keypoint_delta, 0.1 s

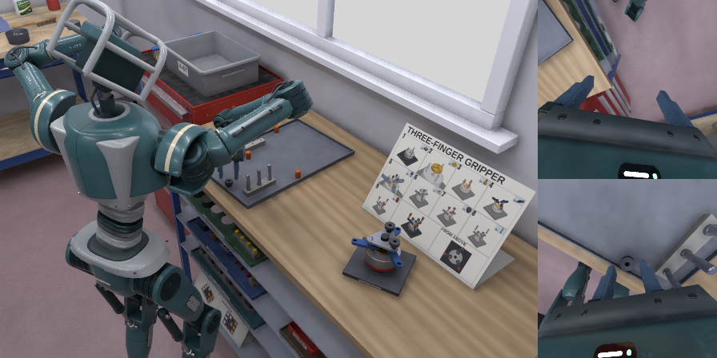R -144 970 1325, -1 100 0, 100 1 -9, 40. L -494 750 1478, 0 100 0, -100 0 4, 110. Base. Camera 1023, -1 60 80, 100 1 0

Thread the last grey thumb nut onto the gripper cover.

R500504500 L500505500 B500500500
